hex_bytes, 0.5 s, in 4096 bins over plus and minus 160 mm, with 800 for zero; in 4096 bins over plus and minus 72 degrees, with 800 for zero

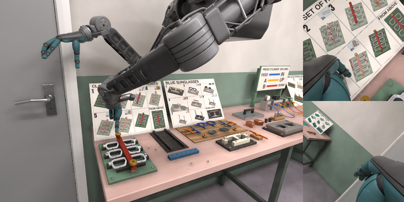R -351 33 666, -30 94 -15, -74 -33 -58, 96, tips 15 -12 123, 21 106 124, 4 106 125, -13 107 122. L -151 321 713, 0 100 0, 15 0 -99, 71, tips 15 11 123, 15 -105 124, 6 -44 77, -10 -40 66. Base. Camera 422, 1 27 96, 100 -3 0

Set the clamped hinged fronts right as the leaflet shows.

80080080080080080000080080080080080080080080080080080080088F83F8278008008006988007378057F88A880F800800800800800800800800800
